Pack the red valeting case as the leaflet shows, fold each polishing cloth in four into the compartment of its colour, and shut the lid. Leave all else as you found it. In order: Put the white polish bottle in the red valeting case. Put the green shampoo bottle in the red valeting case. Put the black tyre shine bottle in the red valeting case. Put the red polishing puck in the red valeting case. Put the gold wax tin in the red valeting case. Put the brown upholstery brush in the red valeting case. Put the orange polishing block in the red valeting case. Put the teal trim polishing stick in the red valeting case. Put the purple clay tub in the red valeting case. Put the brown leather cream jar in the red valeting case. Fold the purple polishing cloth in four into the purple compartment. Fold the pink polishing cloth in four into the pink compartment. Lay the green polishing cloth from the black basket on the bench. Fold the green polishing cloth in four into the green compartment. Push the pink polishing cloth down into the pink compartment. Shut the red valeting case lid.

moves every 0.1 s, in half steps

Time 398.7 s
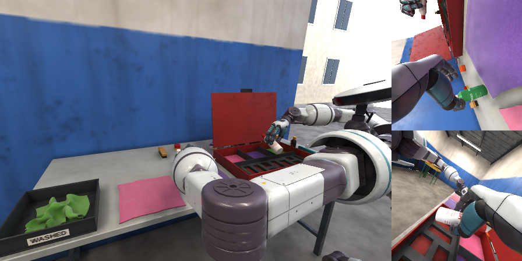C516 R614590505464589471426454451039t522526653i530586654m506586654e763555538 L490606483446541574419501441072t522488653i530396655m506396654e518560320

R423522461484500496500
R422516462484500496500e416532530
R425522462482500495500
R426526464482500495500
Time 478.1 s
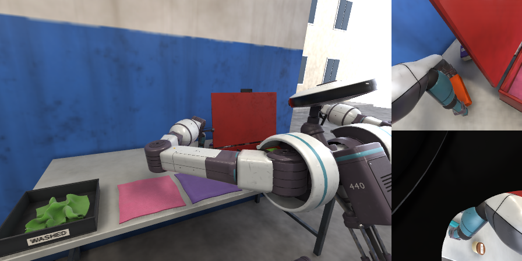C516 R717609582519598508408521465061t521517653i530599655m506599655e765565488 L513625563500600500491500400100t521503654i530380656m506386655e464581432

Lt500487502m500505500
Lm500507499
Lt499491501m500508499
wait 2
L500490500
L500478500
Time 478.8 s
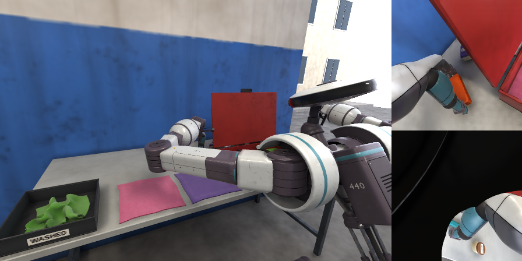C516 R717609582519598508408521465061t521517653i530599655m506599655e765565488 L513625563500600500491500400097t522501654i530381657m505386654e464580432

L499462497
L497452494500498500500
L488442481
L478440466500496500500e485468470
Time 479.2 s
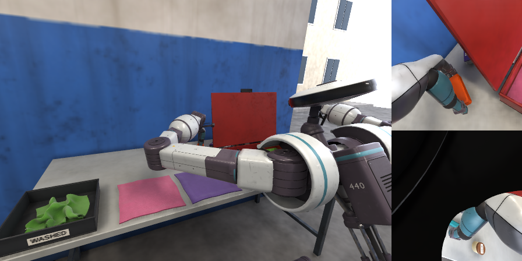C516 R717609582519598508408521465061t521517653i530599655m506599655e765565488 L512615561500600500492500400097t522501654i530381657m505386654e463577431

L470446448500496500500e477470452
L472454433500496500500e472476440
L482462423498494499500
L501462422498492499500t498491501i500502500m501508500
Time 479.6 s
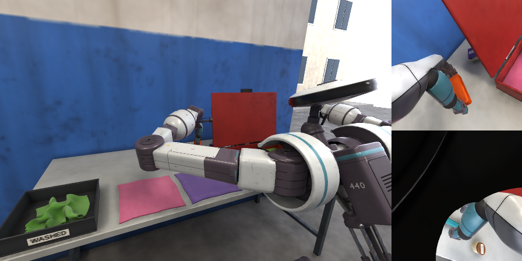C516 R717609582519598508408521465061t521517653i530599655m506599655e765565488 L506605548499600500495500400097t522501654i530381657m505386654e457572419

L524466422498492499500
L541468424498492499500e486482460
L552472426497492501500e490480469
L557476429497492501500e493482475
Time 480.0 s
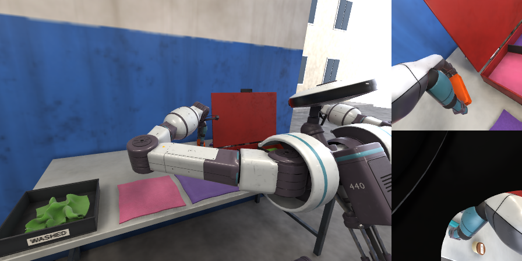C516 R717609582519598508408521465061t521517653i530599655m506599655e765565488 L513599532499600500502500400097t521501654i530382657m506385654e454569410

L560476431498492499500e495484481
L561480434498492499500e497486489
L565486436498492499500e499488497
L570488439498492499500e504486509
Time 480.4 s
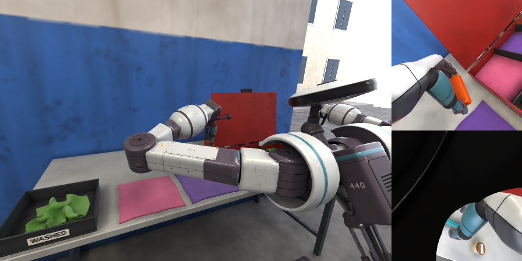C516 R717609582519598508408521465061t521517653i530599655m506599655e765565488 L526594518500600501508501400097t521501654i530382657m506385654e453566406

L577492447497492501500e507486525
L582494457498490499500e513484542
L586498471498490499500e520484562
L590504480497490501500e523486576
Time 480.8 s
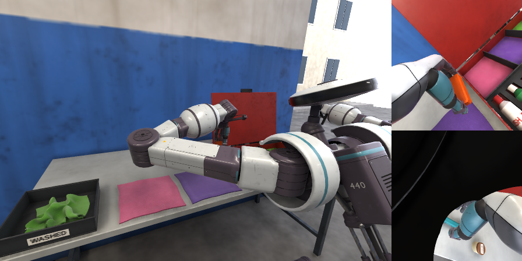C516 R717609582519598508409521465061t521517653i530599655m506599655e765565488 L543593508500600501515501401097t521501654i530382657m506385654e455563414

L591502490497490501500e533484591
L594500494500492500500e540484595
L593502498500492500500e547486599
L593498503500492500500e556480599
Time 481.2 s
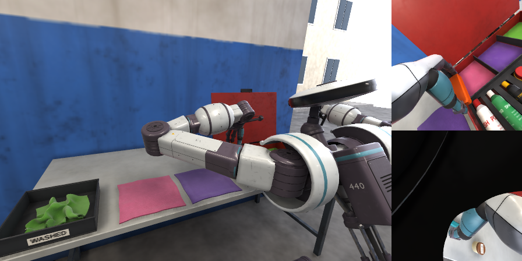C516 R717609582519598508408521465061t521517653i530599655m506599655e765565488 L559594506500600500521500402097t521501654i530382657m506385654e463560433

L591502506497492501500e561480599
L592504509497494501500e567480596
L594504510500494500500e572478592
L593500512500494500500e574446580
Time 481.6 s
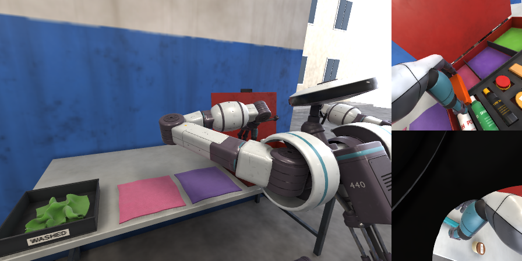C516 R717609582519598508409521465061t521517653i530599655m506599655e765564488 L581594508500600500527500404097t521501654i530382657m506385654e478555454

L593504512500494500500e582440575
Re498502499 L593502514500492500500e585424565
L593504514500492500500e588440564
Re500498500 L592504513503494499500e593440555
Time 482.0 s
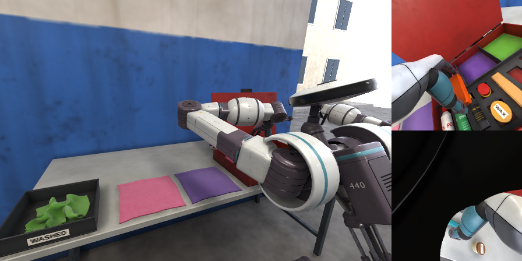C516 R717609582519598508409521465061t521517653i530599655m506599655e765564488 L601595511499600499533499405097t521501654i530382657m506385654e496541468

L592506513501494498500e592442548
L591506515500492500500e598462550
L591502518500494500500e594482549
L590506517501496498500e591498546
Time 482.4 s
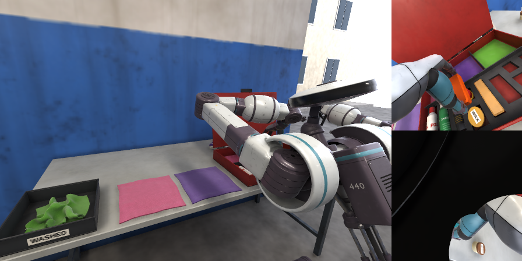C516 R717609582519598508408521465061t521517653i530599655m506599655e765565488 L621596514499600499537499407097t521501654i530382657m506385654e516533479

L587510518501496498500e591476534
L587518518e594462524
L587520522e593476523
L583530520503498499500e585506528
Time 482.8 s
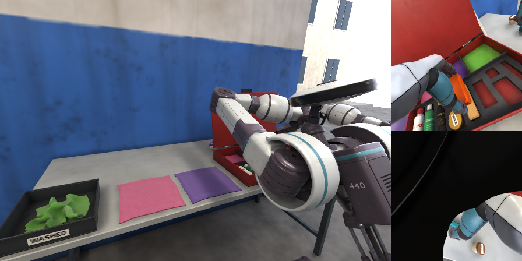C516 R717609582519598508409521465061t521517653i530599655m506599655e765565488 L639600518499600499539499408097t521501654i530382657m506385654e536528486

L570540519e571532529
L553550516501498498500e553552528
L532554512
L517548507
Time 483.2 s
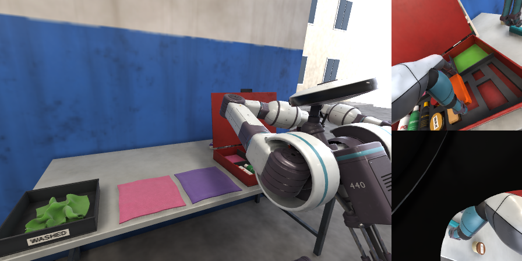C516 R717609582519598508408521465061t521517653i530599655m506599655e765565488 L651609522499600499541499409097t521501654i530382657m506385654e549536491

L504540500
L500530500
hold
L500504500
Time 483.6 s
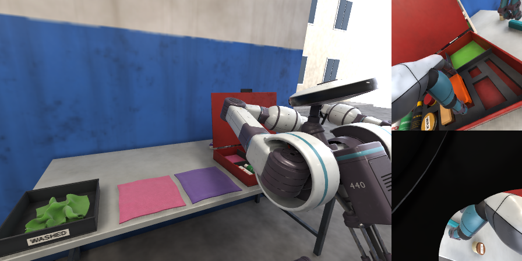C516 R717609582519598508408521465061t521517653i530599655m506599655e765565488 L652616522500600500540500409097t521501654i530382657m506385654e550540493

hold
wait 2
R500502500t500503500i500496500m500496500
R500506500t500507500i500493500m500493500 L500502500
R499508502t500510500i500490500m500490500 L500504500499500502500
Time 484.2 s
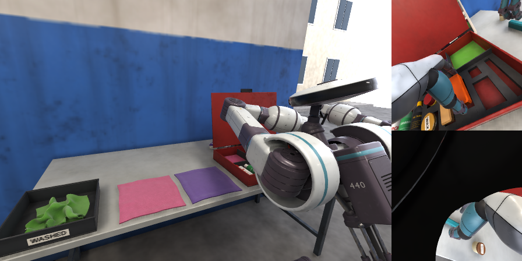C516 R717609582519598508408521465058t521518653i530597655m506597655e765565488 L652616522500600500540500409097t521501654i530382657m506385654e550540493

R499510502t500511500i500489500m500490500 L500504500t500491501m500509500
R499512502t500503500i500498500m500499500 L500504500499502502500
R501512503t500499500i500499500m500499500 L500504500
R501512503t500500499i500498500m500498500 L500504500
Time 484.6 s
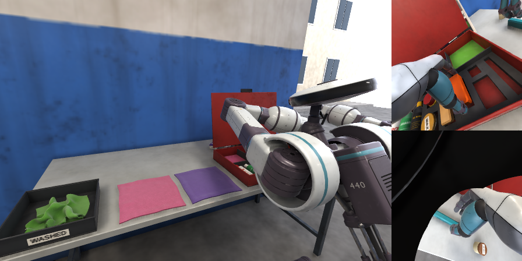C516 R717612582519598508408521465040t521528653i530588655m506589655e765565488 L652617522499600499540500408097t521501654i530382657m506385655e550541493

R500512500t501500500i500499500m500499500 L501504498499500502500
R500512500498500499500t501506499i500496499m500498499 L501504498
R502512501t500502501i500498500m500498500 L500504500499502502500
R499512502t500501500i500499500m500499500 L500504500e498516503
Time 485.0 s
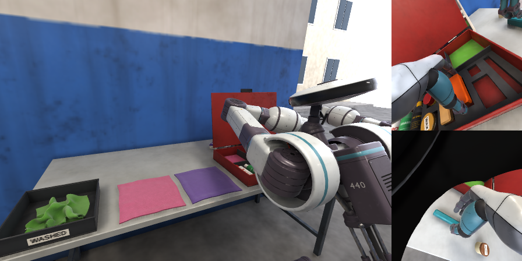C516 R717614583519598508409521465037t522529653i530586654m506587654e765566489 L652618521498600499539500408097t521501654i530382657m506385655e551541493

R499512502t500504500i500496500m500498500 L500504500e497526505
R499512502t500501500i499500500m501500500e500500500 L500504500e497528505
R502512501m500499500 L498504499e498522503
R500508500i500502500 L501502498e499512502
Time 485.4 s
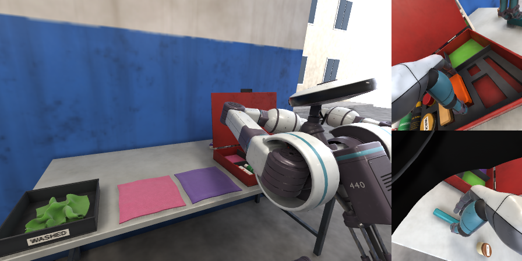C516 R717617583519598507409521465033t522531653i530584654m506585654e765566489 L652618522497600498539499408097t521501654i530382657m506385655e550546494

R501514498 L501506498
R500510500 L502504501
R500512500 L499506502
R500512500 L500504500
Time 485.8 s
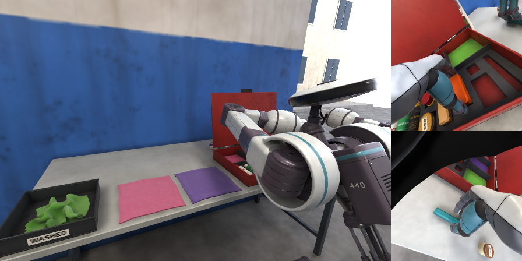C516 R717619583519598508409521465034t522531653i530585654m506585654e765566489 L652620521497600498539499408097t521501654i530382657m506385655e550548494

R500512500 L500504500
R500512500 L500506500
R500512500 L500506500
R500512500 L500506500
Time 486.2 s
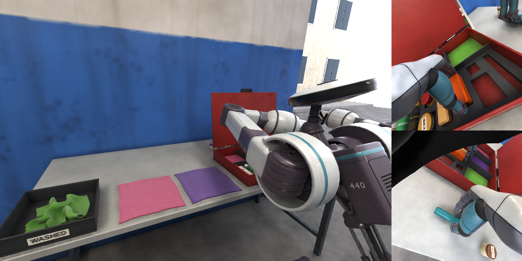C516 R717622583520598507409521465034t522531653i530585654m506585654e765567489 L652620521497600498539499408097t521501654i530382657m506385655e550548494

R500512500 L500506500
R500512500 L500508500
R500512500
R500512500 L500506500
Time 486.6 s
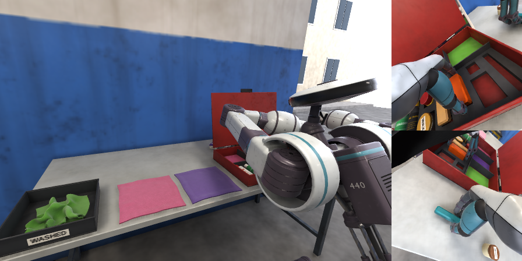C516 R717624583519598507409521465034t522531653i530585654m506585654e765567488 L652622521498600498539499408097t521501654i530382657m506385655e550549494

R500510500 L502506501
R500510500 L502506501
R500510500 L500504500
R500510500 L500504500
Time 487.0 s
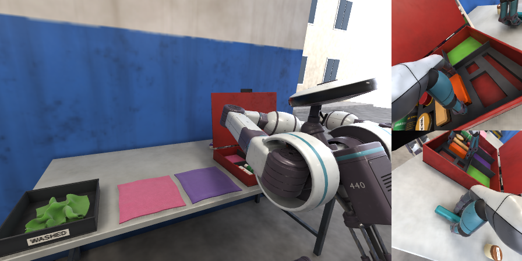C516 R717627583519598507409521465034t522531653i530585654m506585654e765567488 L652623521497600498539499408097t521501654i530382657m506385655e550549494

R500508500 L500506500
hold
L502502501
hold
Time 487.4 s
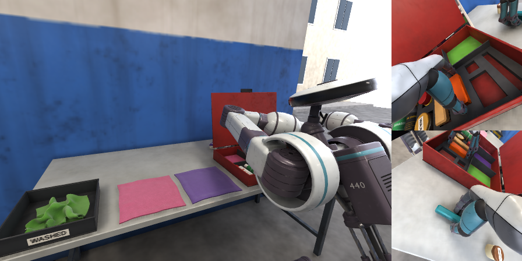C516 R717628583519598508409521465034t522531653i530585654m506585654e765568488 L652623521497600498539499408097t520501654i530382657m506385655e550550494

hold
Rt500502500m500499500 L500502500t501493501i500501501m500507500
Rt500505500i500496500m500495500 Lt500497500m500503500
Lt500501500i500499500m500499500
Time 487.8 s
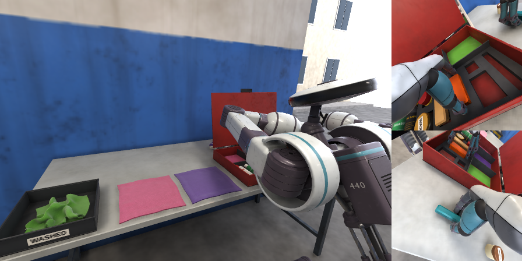C516 R717628583519598508409521465029t522533653i530583654m506582654e765568488 L652624521497600498539500408098t521502654i530382657m505385655e550550494

Rt499505500i500496500m500495500
Rt499504500i500496500m500495500 Li500499500
Rt500504500i500496500m500495500 Lt500500501i500498499m500498500
Rt500504500i500496500m500495500 Lt500502500i500497499m500497500
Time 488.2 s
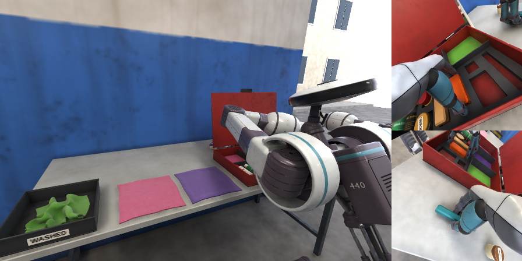C516 R717628583519598508409521465020t521538653i530578654m506577655e765568488 L652624521497600499539500408101t520504654i530381657m505384654e550550494

Rt500499500i500496500m500499500 Lt500502500i500496499m500496500
Rt500499500i500496500m500501500 Lm500496500
Ri500498500 Li500499500
Rt501507498m500497499 Lt500499500i500501500
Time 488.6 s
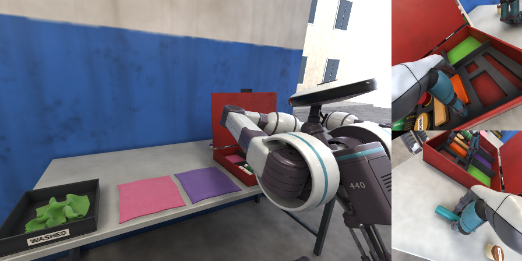C516 R717628583519598508409521465020t521536654i530576655m506577655e765568488 L652624521497600499539500408106t520506654i530377656m505381654e550550494

Rt501512498i500497499m500495499 Li500502500
Rt501514497i500495498m500495498 Li500502500
hold
Ri500493498m500495498
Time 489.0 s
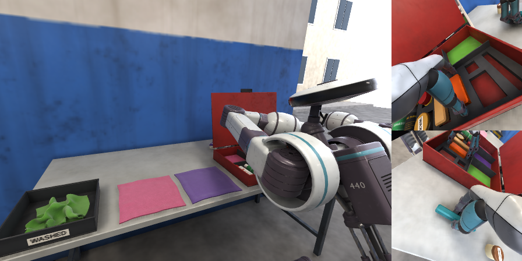C516 R717628583519598508409521465016t521540653i530576654m505576655e765568488 L652624521497600499539500408104t520505654i530380656m505381654e550550494

hold
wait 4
R500488500 L500488500m500500501
R500474500 L500474500
R500462500 L500462500t500501500i500499500m501500500
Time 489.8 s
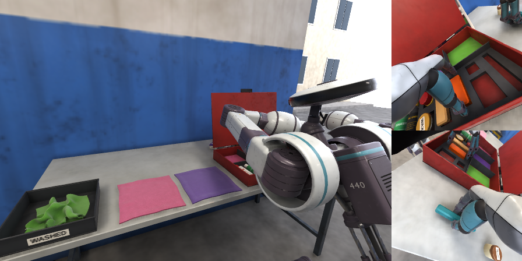C516 R717625583519598507409521465016t521540653i530576655m505576655e765567488 L652621522497600498539500408104t520505654i530380656m505380655e550549494

R500458500e499496502 L498458499t500503500i500497500m500496500e500472496
R500460500e498490503 L498462499t501503499i500496499m500494499
R500468500 L500470500t501503499
R500482500 L502482501
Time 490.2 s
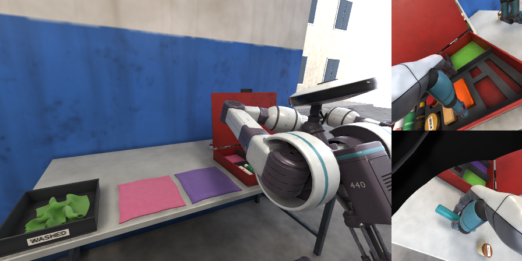C516 R717617583519598508409521465016t521540653i530576655m505576655e765566489 L652613521497600498539500408111t521507653i530376655m506375654e550543493

hold
hold
hold
R499492497 L476488489501504503500t500497500i500501500m500502500
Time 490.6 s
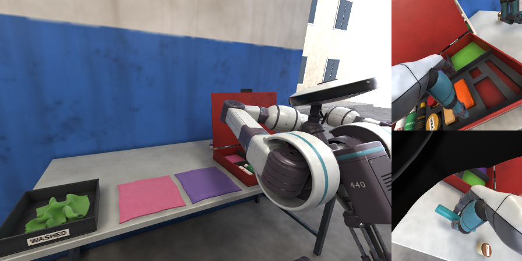C516 R717617583519598508409521465016t521540653i530576655m505576655e765566489 L652613522497600498539499408113t521509653i530375655m506374654e550543493

R498484492 L450476478501508503500t500494500i500505500m500506500
R494472487 L428464473503510502500t500491500i500508500m500509500
R491466483 L416458470503512502500t500490500i500510499m500511500
R491462479 L411456470501514503500t500489500i500510499m500511500e398470460
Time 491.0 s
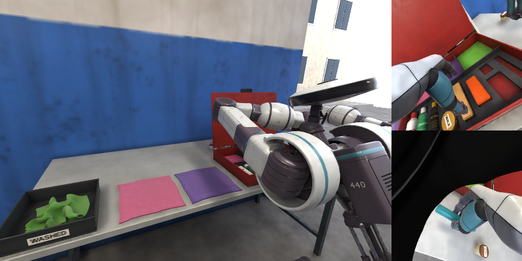C516 R716612581519598508409521465016t521540653i530576655m505576655e766565487 L638606517496600501532502405096t521500653i530384655m506383654e535539489

R492460477 L410462472501514503500t500494500i500509500m500505500e400472454
R490462473 L408464472501514503500t500495500i500504500m500505500e396478447
R486466469 L407464474502516504500t500498500i500502500m500501500e395484442
R479474465 L404470475502516504500t500495500i500503500m500502500e394490435
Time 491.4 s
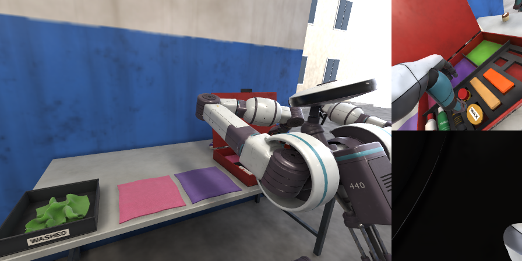C516 R715605576520598508409521465016t521540653i530576655m505576655e768565484 L621599511494600503523504403082t521493653i530392654m506390654e513534478

R476482461499498497500 L401478476502518504500t500499500i500501500m500502500e390498426
R474486462 L402484478502520504500t500497500i500503500e388506417
R472488461 L401486480501522505500t500501500i500499500m500502500e391510410
R472492461500498500500 L400490482501522505500e394516400
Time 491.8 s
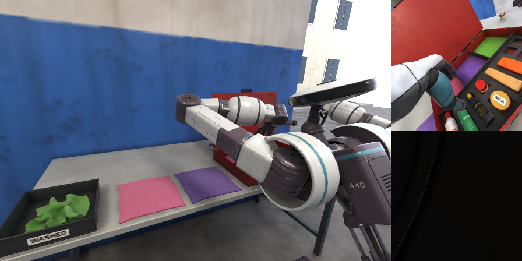C516 R708600567521597508409523465016t521540653i530576655m505576655e770565481 L598594506492599507506508400077t522490653i530394654m506392654e489535461

R471492462501498498500 L401488484502522504500e395522389
R469492461 L400488486503520502500e402528381
R469490461498498499500 L399488488505520503500e410530375
R471494462498498499500 L399490488504520505500e420530371
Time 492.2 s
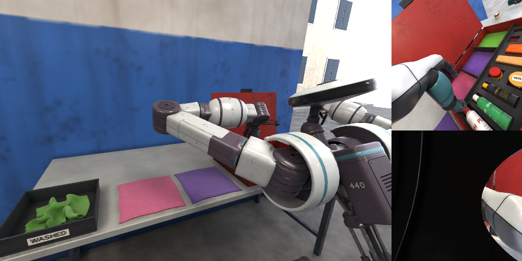C516 R702599558522597509410524463016t521540653i530576655m505576655e771565478 L577591503490599512490511401078t521491653i530393654m506393654e468540436

R470496464500498500500 L398492490502520504500e427536366
R470496464501498498500 L397490494502522504500e440536367
R470498460 L396492496504522505500e451536368
R470502460 L396494500505522503500e463536372
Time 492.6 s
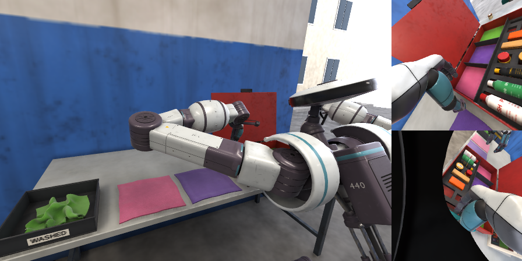C516 R697598552524597510411526462016t522540653i530576655m505576655e772565476 L558590502489598515476512404078t521491653i530393654m506393654e455548408

R471506462500498500500 L398494506505522503500e471534382
R471510462 L399494511504524505500
R471512462t500510497m501495498 L400494517504526505500
R473518463498500499500 L403498528504530505500
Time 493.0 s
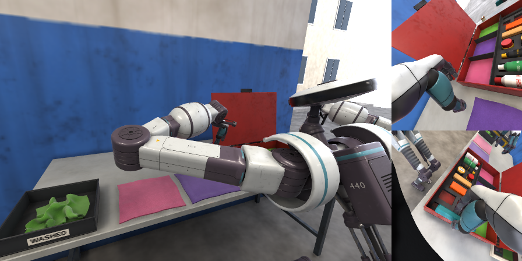C516 R689600542524596511411526462016t521540653i530576655m505576655e773565474 L533588504489597521457515411078t521491653i530393654m506393654e450555386

R472520468 L413498540506532506500
R474526469500498500500 L430502545506534506500
R477532471500498500500 L448502546508534507500e499508506
R486538480 L455502550508534507500e501502522
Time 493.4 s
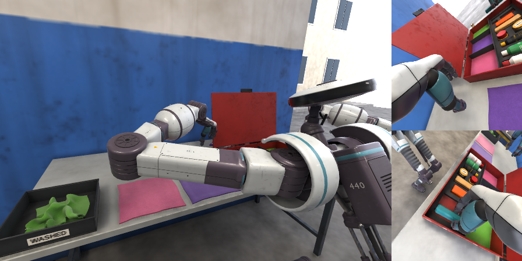C516 R684605535525596511412528461016t521540653i530576655m506576655e774566473 L518588513492596528436517425078t521491653i530393654m506393654e450558382

R495540493500500500500 L455502555508534507500
R499538497 L454506564508536507500
R498536499 L454512568507536508500
R499526502 L452508572507536508500
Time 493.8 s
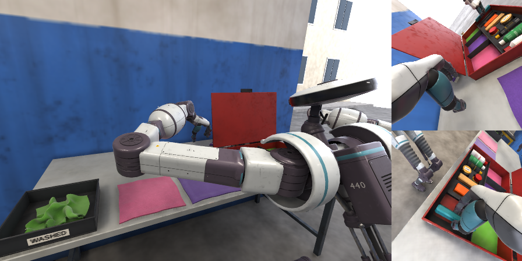C516 R683613534525596511412528461016t521540653i530576655m506576655e775566471 L509589526496594535418516446078t521491653i530393654m506393654e450561392

R500522500e501508498 L451508573508534507500e512514571
R501516498 L454508573508534507500e515512575
R500512500 L457508570507534508500e519512580
L462508566507534508500e522512582
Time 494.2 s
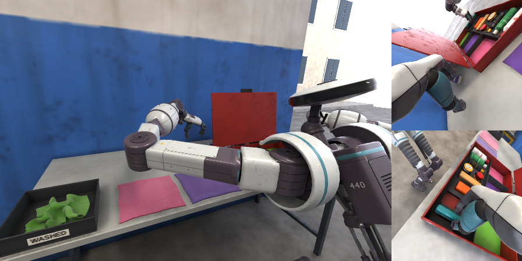C516 R683617534525596511412528461016t521540653i530576655m506576655e775566471 L499590542501592540406515470078t521491653i530393654m506393654e453565408

L467512562507534508500e525512581
L471512555507534508500e527508578
L477512552507534508500e530504577
L494516554507534508500
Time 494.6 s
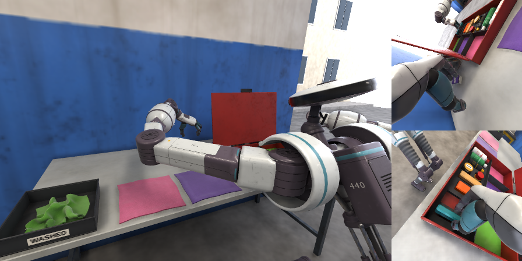C516 R683617534525596511412528461016t521540653i530576655m506576655e775567471 L493593554508589544401511496078t521491653i530393654m506393654e459567425

L514522564507534508500
L539526573507532508500
L557530574506530510500e561500595
L569528569504526509500e562496589
